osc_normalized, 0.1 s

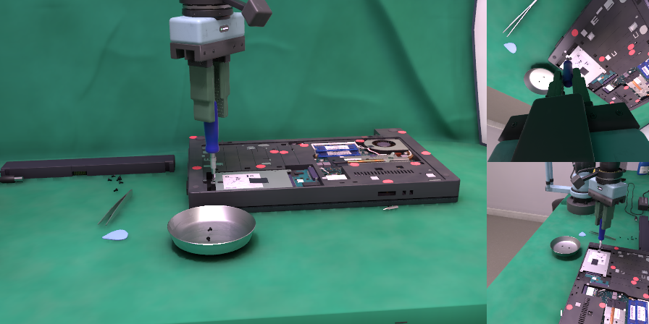R 365 147 135, 0 0 -100, 63 77 0, 19. Camera 350 -612 337, 7 94 -34, 100 -8 -2

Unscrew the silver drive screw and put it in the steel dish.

[-0.001, 0.001, 0.013, -0.002, 0.000, 0.011, 0.80]
